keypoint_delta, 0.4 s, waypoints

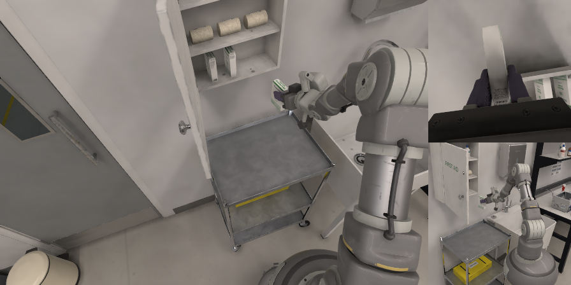R 180 608 678, -36 45 82, -91 0 -40, 30. Camera 997, -9 79 61, 99 12 0

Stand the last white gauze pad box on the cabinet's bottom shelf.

R414380515518501501523500514
